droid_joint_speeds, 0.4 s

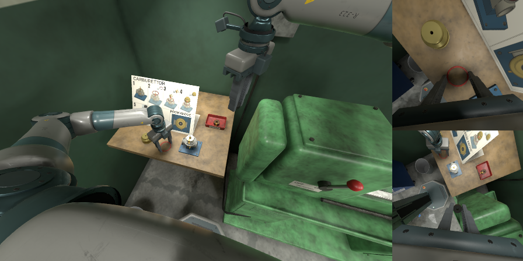R joints 106 16 -83 108 -72 96 -147, 486 10 1262, 0 0 -100, 87 -48 0, 25. L joints 46 57 -72 113 -119 81 -59, 483 333 852, 0 0 -100, 92 -39 0, 67. Torso joints 842. Base. Head 18 52. Camera 127 25 1560, 58 19 -79, 31 -95 0

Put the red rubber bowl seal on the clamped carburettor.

[0.00, 0.00, 0.00, 0.00, 0.00, 0.00, 0.00, 0.88, 0.18, 0.09, 0.10, 0.23, 0.21, 0.23, 0.07, 0.50, 0.000, 0.000, 0.000, 0.000, 0.00, 0.00]
